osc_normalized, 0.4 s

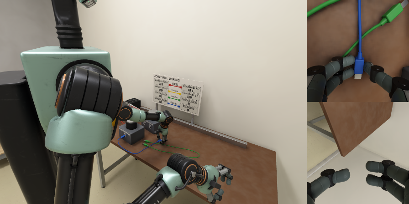R 471 -312 235, 78 -14 -61, 62 24 75, 23, tips 0 -20 129, 12 19 131, -12 20 131. L 542 278 19, -4 24 -97, -15 96 24, 14, tips 0 18 146, 12 -13 146, -12 -14 146. Base. Camera 58 -528 717, 42 82 -38, 89 -45 2

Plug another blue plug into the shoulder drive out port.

[0.000, 0.000, 0.000, 0.000, 0.000, 0.000, 0.64, 0.000, 0.000, 0.000, 0.000, 0.000, 0.000, 0.000, 0.000, 0.000, 0.000, 0.000, 0.000, 0.000, 0.000, 0.000, 1.00, 0.000, -0.029, -0.009, 0.000, 0.011, -0.001, 0.000, 0.009, 0.002, 0.000, 0.000, 0.000]
